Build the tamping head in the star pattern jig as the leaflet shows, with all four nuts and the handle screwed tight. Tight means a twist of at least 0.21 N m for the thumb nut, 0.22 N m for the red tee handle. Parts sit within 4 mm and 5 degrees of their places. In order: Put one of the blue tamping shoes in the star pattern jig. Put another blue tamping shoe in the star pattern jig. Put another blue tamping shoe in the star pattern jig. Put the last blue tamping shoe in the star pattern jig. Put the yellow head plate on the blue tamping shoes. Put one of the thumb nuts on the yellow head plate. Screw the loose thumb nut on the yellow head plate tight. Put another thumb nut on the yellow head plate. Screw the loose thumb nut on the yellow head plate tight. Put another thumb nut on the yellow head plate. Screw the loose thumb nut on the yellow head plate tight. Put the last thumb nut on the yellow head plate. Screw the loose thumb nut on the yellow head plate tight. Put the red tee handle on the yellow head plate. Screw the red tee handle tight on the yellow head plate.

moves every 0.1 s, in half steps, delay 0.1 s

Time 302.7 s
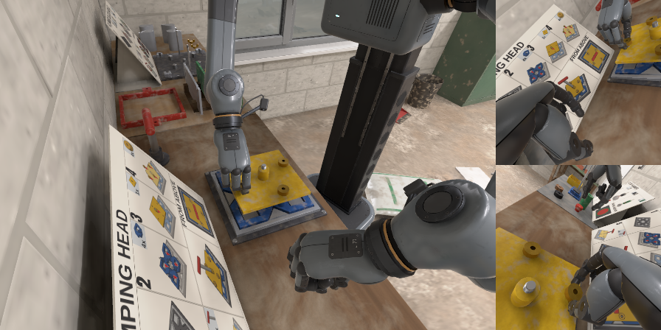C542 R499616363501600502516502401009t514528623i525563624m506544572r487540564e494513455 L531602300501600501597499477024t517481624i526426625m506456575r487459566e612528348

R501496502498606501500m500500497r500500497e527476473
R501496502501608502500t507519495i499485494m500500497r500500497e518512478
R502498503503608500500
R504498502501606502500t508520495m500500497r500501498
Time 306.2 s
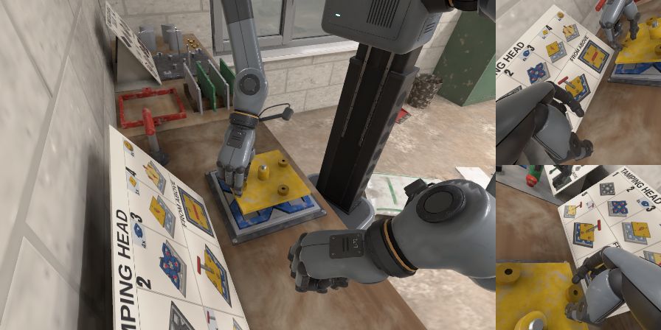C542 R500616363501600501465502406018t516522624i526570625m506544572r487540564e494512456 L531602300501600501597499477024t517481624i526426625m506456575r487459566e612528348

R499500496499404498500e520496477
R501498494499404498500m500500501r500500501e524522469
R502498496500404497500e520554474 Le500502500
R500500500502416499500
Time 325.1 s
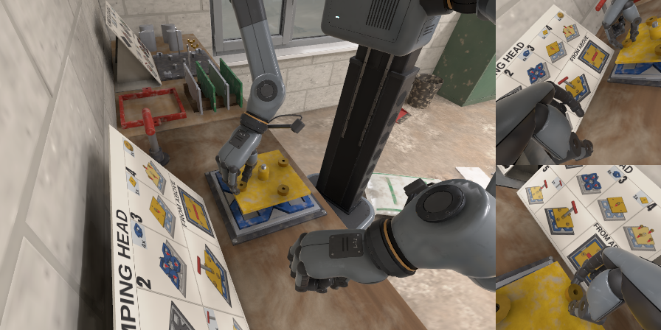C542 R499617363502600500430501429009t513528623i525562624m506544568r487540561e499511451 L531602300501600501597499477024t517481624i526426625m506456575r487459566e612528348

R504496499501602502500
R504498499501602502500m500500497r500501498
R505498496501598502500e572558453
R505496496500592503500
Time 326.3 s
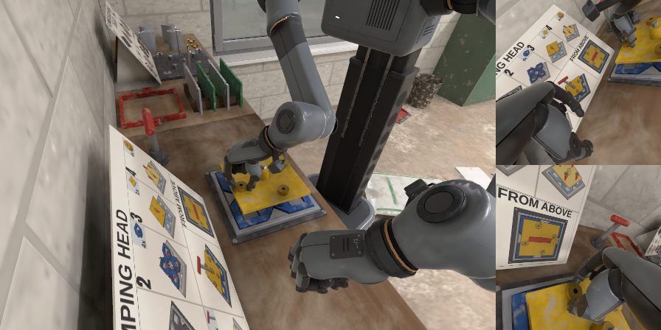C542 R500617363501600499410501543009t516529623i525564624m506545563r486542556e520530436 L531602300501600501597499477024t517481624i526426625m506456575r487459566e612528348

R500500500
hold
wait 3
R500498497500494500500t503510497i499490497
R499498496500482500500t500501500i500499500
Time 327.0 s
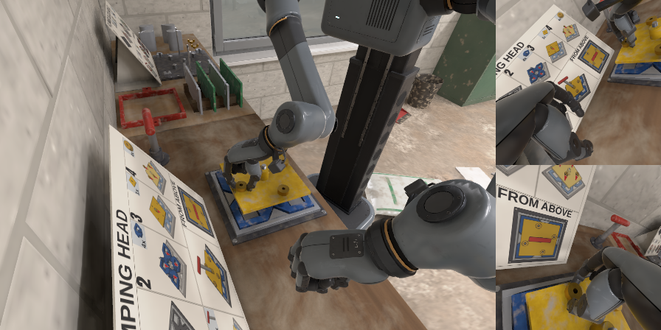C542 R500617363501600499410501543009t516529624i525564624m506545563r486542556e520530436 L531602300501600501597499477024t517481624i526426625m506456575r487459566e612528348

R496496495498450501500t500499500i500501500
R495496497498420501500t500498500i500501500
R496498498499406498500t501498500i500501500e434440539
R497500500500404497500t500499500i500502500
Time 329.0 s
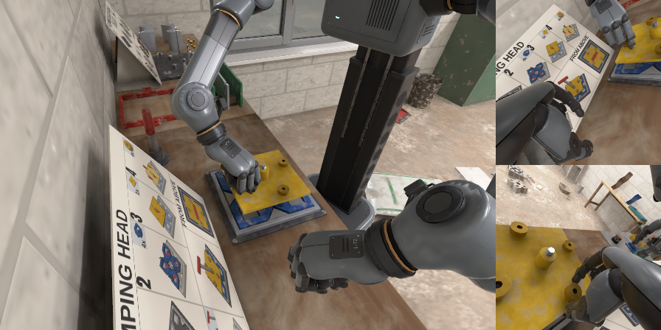C542 R498617363499600501584501445018t517522624i526570625m506544574r487540567e504532446 L531602300501600501597499477024t517481624i526426625m506456575r487459566e612528348

hold
hold
hold
R500502500500504500500t500505500i500496500
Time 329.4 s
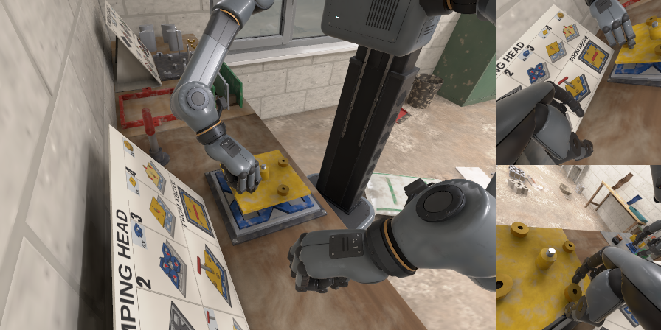C542 R498617363499600501584501446018t517522624i526570625m506544574r487540567e505532446 L531602300501600501597499477024t517481624i526426625m506456575r487459566e612528348

R500502500500510500500t500506500i500495500
R500500500500518500500t500506500e482482512
R500498500500530500500t500500499i500495500
R498498501500556500500t500502499i500498499
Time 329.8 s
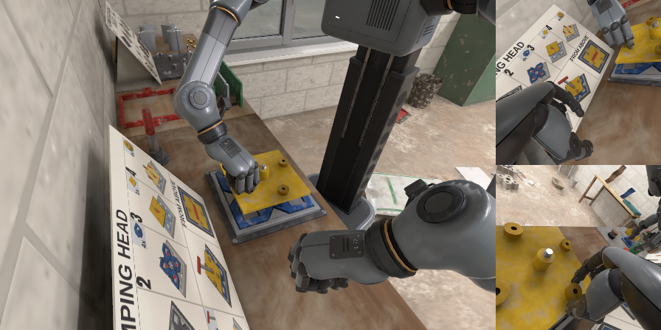C542 R498617363500600502577501437012t516526624i525566625m506544574r487540567e502529448 L531602300501600501597499477024t517481624i526426625m506456575r487459566e612528348

R500498503500580500500t501508498i499492498m500500499r500500499
R500498503500596500500t502516496i499487495m500500497r500500497
R501498504500602500500t503520495i499484495
R502496503498604501500i499485495m500500497r500500497
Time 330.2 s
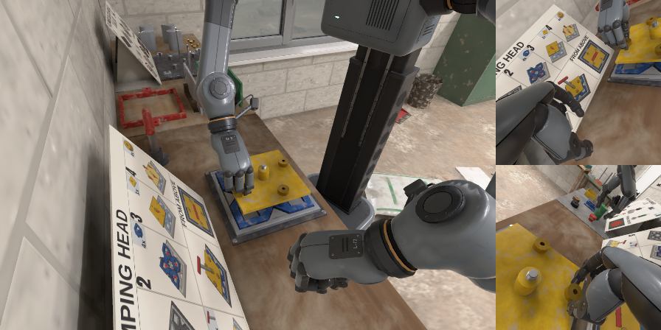C542 R499617363501600502526502403009t515527623i525563624m506544573r487540565e495516454 L531602300501600501597499477024t517481624i526426625m506456575r487459566e612528348

R503496500498606501500t505518495i499485495m500500497r500500497
R502496499498608501500t506518495m500500497r500500497e530474471
R501496502500608503500t507518495m500500497r500500497e517514479
R502498503501608502500t508519495m500500497r500500497
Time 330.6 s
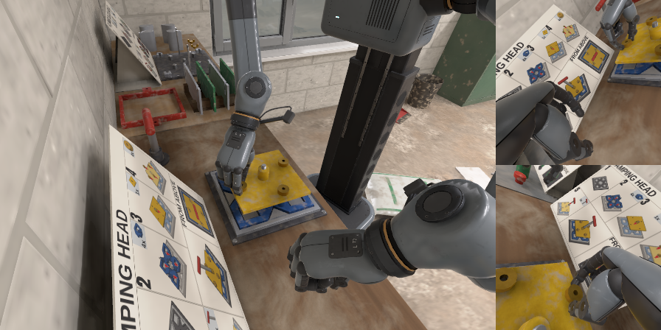C542 R499617363502600500448501415009t513527623i525562624m506544569r487540561e499507451 L531602300501600501597499477024t517481624i526426625m506456575r487459566e612528348

R503498500501606502500
R506496498501608502500m500500497r500501498
R506498498501608502500e550562457 Le500502500
R505498496501602502500
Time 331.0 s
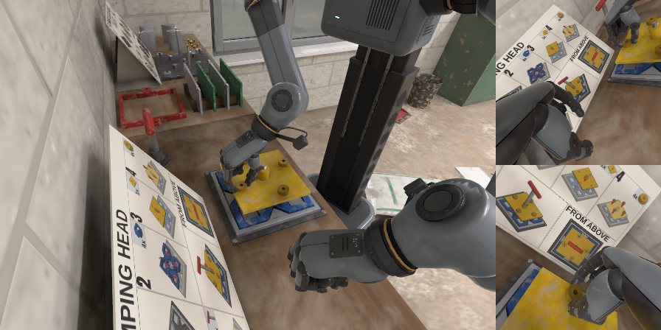C542 R500617363502600499402501480009t514527623i525562624m506544566r487541558e506515444 L531602300501600501597499477024t517481624i526426625m506456575r487459566e612528348

R505498496500596500500m500501498r500501499
R505498496500576500500
R505498496501540502500
hold
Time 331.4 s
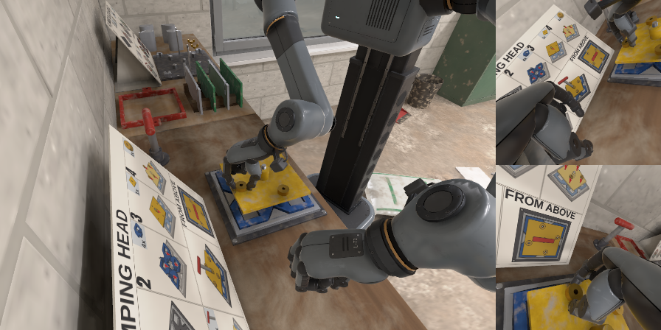C542 R500617363501600499409501541009t514529623i525564625m506545563r487542557e518529437 L531602300501600501597499477024t517481624i526426625m506456575r487459566e613529348

Rt508517495i499483494r500501499
hold
R500500500500500500500
hold
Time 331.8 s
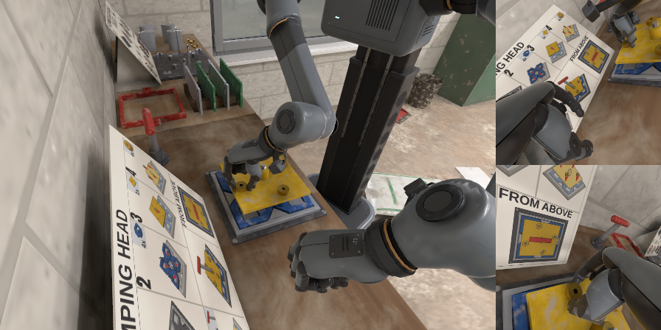C542 R500617363500600499409501542009t515529623i525564625m506545563r486543556e521531436 L531602300501600501597499477024t517481624i526426625m506456575r487459566e613529348

hold
hold
R499498496499494498500t504511497i499489496
R498498494497482500500t501503499i500497499
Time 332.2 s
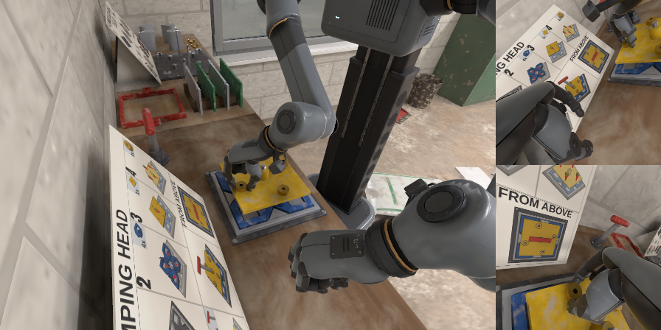C542 R501617363501600499409501542009t516529623i525564625m506545563r486543556e520530436 L531602300501600501597499477024t517481624i526426625m506456575r487459566e613529348

R498498494498450501500t500499500i500501500
R496498495500420500500t500499500i500501500
R496498498499406498500t500498500i500501500e433440538
R496500501499404498500t500498500i500502500
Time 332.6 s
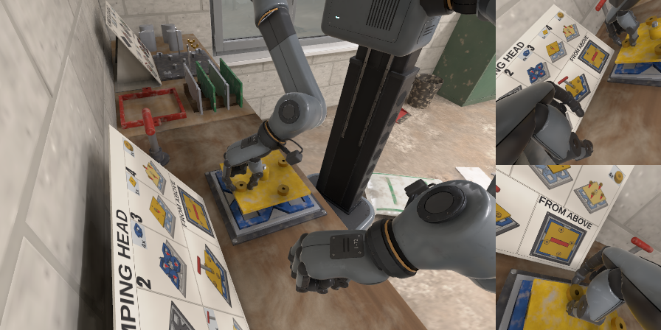C542 R500617362501600499400501499013t516526624i525566625m506545563r486543556e511524440 L531602300501600501597499477024t517481624i526426625m506456575r487459566e613529348

R497500502499404498500t500497500i500503500
R497502502500404497500e450466550
R497502500502402499500i500502500m500500501r500500501
R498500497499402498500m500499505r500499505e467482539
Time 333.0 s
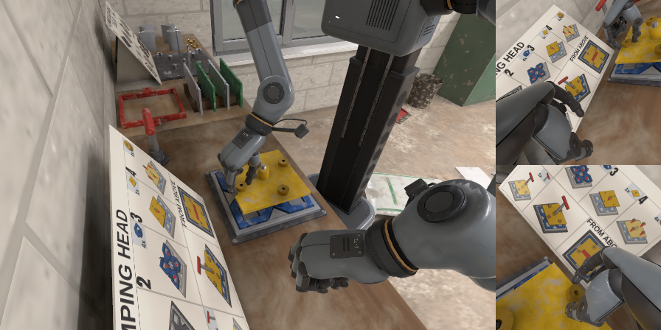C542 R500617363501600500421501439017t516523624i525569625m506545563r486543556e499514449 L531602300501600501597499477024t517481624i526426625m506456575r487459566e613529348

R499502498499404498500m500500506
R499502498499404498500m500500506r500499505
R497502500500402497500m500500506r500499505
R496500498500404497500m500499505
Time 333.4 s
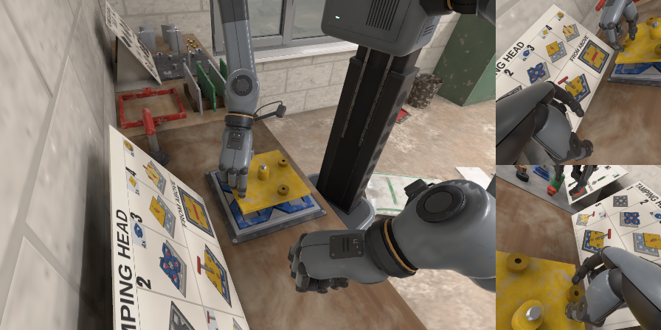C542 R499617363501600501492501400018t516523624i526570625m506544570r487542562e494512456 L531602300501600501597499477024t517481624i526426625m506456575r487459566e613529348

R499498493499404498500t501500500r500499504e523522471
R502498493499404498500m500500502e517556476 Le500502500
R500500500500418500500
R498502501502432499500
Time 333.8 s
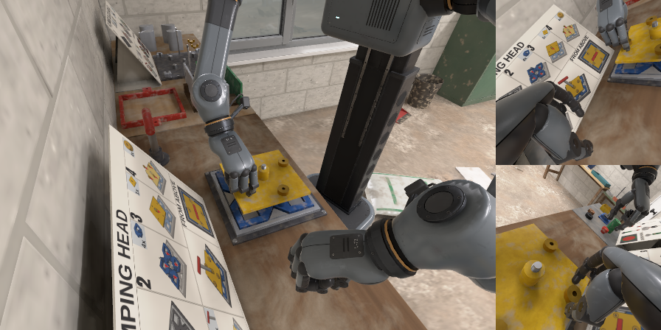C542 R499617363500600501560501420018t517522624i526570625m506543574r487540566e498517451 L531602300501600501597499477024t517481624i526426625m506456575r487459566e613529348

R500500500502440499500
R503500498500462500500
R503498498
hold
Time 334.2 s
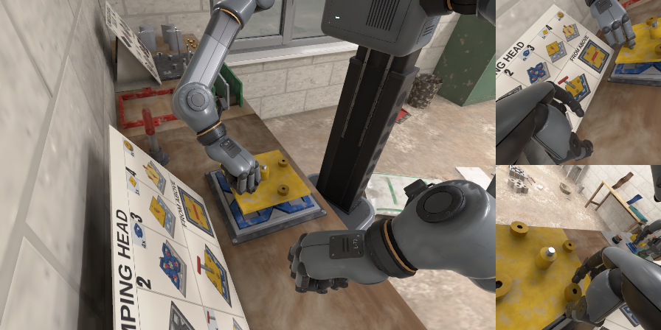C542 R498617362499600501584501446018t517522624i526570625m506544575r487540567e505531446 L531602300501600501597499477024t517481624i526426625m506456575r487459566e613529348

hold
hold
hold
R500500500500504500500t500505500i500495500
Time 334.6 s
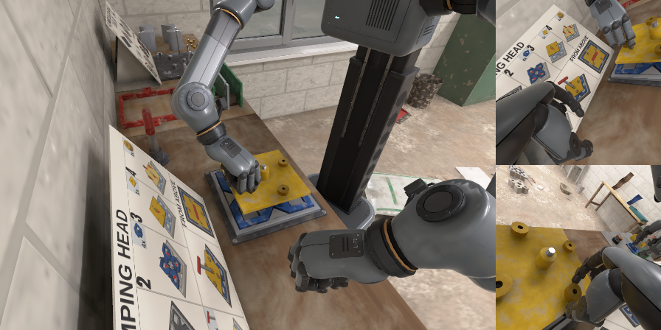C542 R498617363499600501584501446018t517522624i526570625m506544575r487540567e505531446 L531602300501600501597499477024t517481624i526426625m506456575r487459566e613529348

R500502500500510500500e488496507
R498500501500518500500t500505500i500495500e478486517
R498500504500532500500t500499500i500495500
R498500501500556500500t501504499i500495499
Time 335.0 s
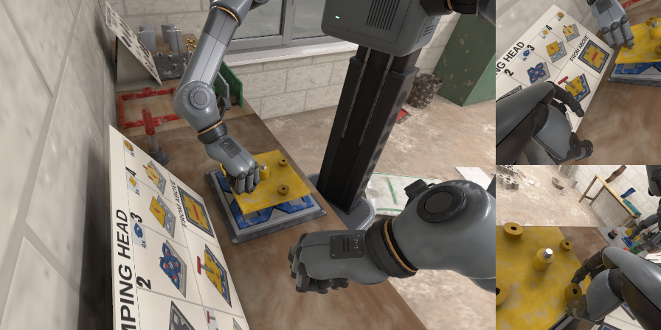C542 R498617363499600502580502439012t517526624i525566625m506544575r487540567e502529448 L531602300501600501597499477024t517481624i526426625m506456575r487459566e613529348

R498500501500580500500t502511497i499489496m500500498r500500498
R500498503500594500500t503519495i499484494m500500497r500500497
R501498504497602500500t503519495i499484494
R502496503497606500500t504519495m500500497r500500497
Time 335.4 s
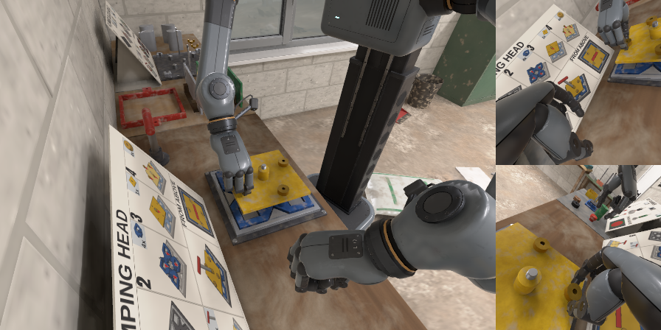C542 R498617363501600502526502403010t515527623i525563624m506544572r487540564e495516454 L530602300501600501597499477024t517481624i526426625m506456575r487459566e612529348

R504496502500606500500m500500497r500500497
R503496500500608500500t507518495m500500497e527476473
R503496500500608503500m500500497r500500497e512520483
R504498505501608502500
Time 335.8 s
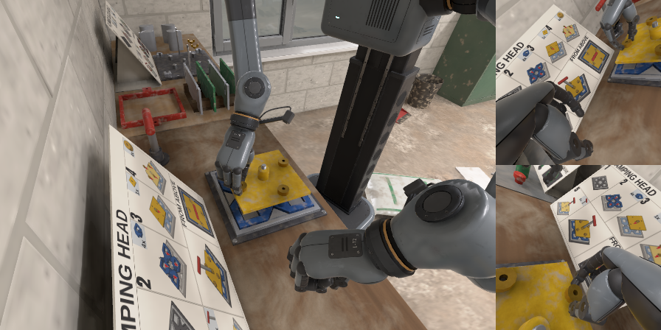C542 R499617363503600499447501415009t512527623i525562624m506544569r487540561e498508452 L531602300501600501597499477024t517481624i526426625m506456575r487459566e612529348

R505498503503606500500t509519495m500500497r500501497
R507498499501606502500
R506498498501608502500m500500497r500501498e565546443
R506498495501604502500
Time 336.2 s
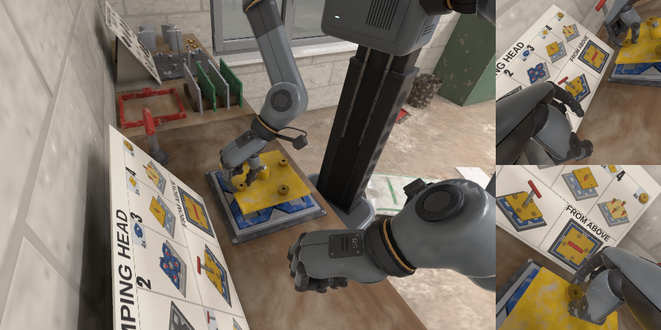C542 R500617363502600499405502469009t514527623i525562624m506544566r487541558e504516445 L531602300501600501597499477024t517481624i526426625m506456575r487459566e612529348

R506496495501596502500
R506498495500576500500m500501499r500501499
R505498496500540500500
Rt508517495i499483494
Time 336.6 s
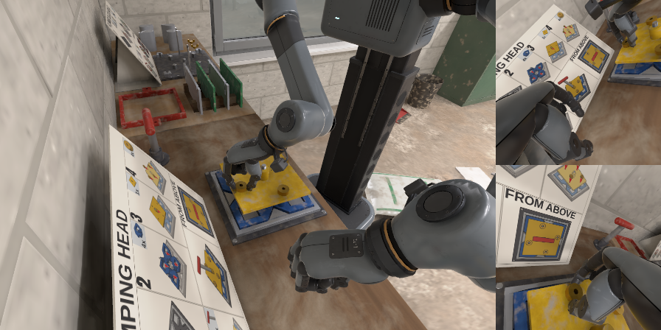C542 R500617363501600498409502541009t514529623i525564624m506544564r487542557e519528436 L531602300501600501597499477024t517481624i526426625m506456575r487459566e613529348

hold
hold
R500500500500500500500
hold
